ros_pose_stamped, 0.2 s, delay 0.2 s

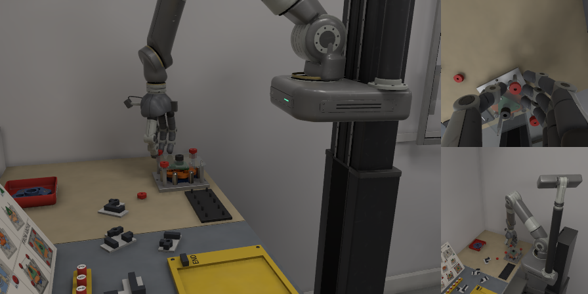R 481 -193 97, 0 0 -100, -38 -92 0, 31, tips 0 -28 176, 30 26 178, 0 26 178, -30 26 178. Base. Camera 500 1081 467, -16 -95 -28, -99 16 2
pose: {position: {x: 0.4806, y: -0.1934, z: 0.0967}, orientation: {x: 0.981, y: -0.196, z: 0.001, w: 0.002}}
gripper: {position: 0.0311}
thumb: {thumb_x: 0.0000, thumb_y: -0.0280, thumb_z: 0.1759}
index: {index_x: 0.0303, index_y: 0.0256, index_z: 0.1779}
middle: {middle_x: 0.0000, middle_y: 0.0264, middle_z: 0.1784}
ring: {ring_x: -0.0303, ring_y: 0.0256, ring_z: 0.1780}
base: {forward: 0.0000, left: 0.0000, turn_left: 0.000}

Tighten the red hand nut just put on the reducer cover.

pose: {position: {x: 0.4781, y: -0.1931, z: 0.0969}, orientation: {x: 0.965, y: 0.261, z: -0.001, w: 0.001}}
gripper: {position: 0.0313}
thumb: {thumb_x: 0.0000, thumb_y: -0.0287, thumb_z: 0.1758}
index: {index_x: 0.0303, index_y: 0.0259, index_z: 0.1779}
middle: {middle_x: 0.0000, middle_y: 0.0270, middle_z: 0.1785}
ring: {ring_x: -0.0303, ring_y: 0.0258, ring_z: 0.1779}
base: {forward: 0.0002, left: -0.0001, turn_left: 0.000}
